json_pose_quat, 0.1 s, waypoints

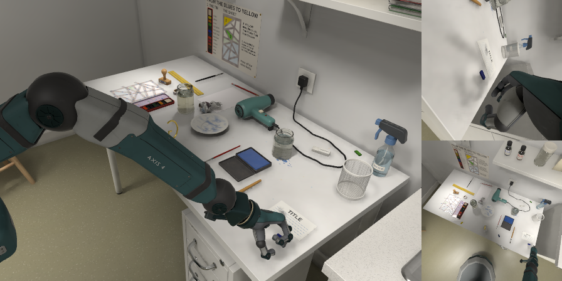R 574 -497 34, -6 -54 -84, 99 -12 0, 12, tips 17 27 106, 17 66 108, 6 43 74. Base. Camera 100 -720 717, 59 57 -58, 70 -72 1
{"arm": {"position": [0.574, -0.497, 0.034], "rotation": [0.191, 0.717, 0.635, -0.213], "gripper": 0.012, "thumb": [0.017, 0.027, 0.106], "index": [0.017, 0.066, 0.108], "middle": [0.006, 0.043, 0.074]}, "base": [0.000, 0.000, 0.000]}

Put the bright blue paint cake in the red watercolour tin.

{"arm": {"position": [0.619, -0.486, 0.034], "rotation": [0.194, 0.701, 0.654, -0.209], "gripper": 0.013, "middle": [0.006, 0.043, 0.073]}}
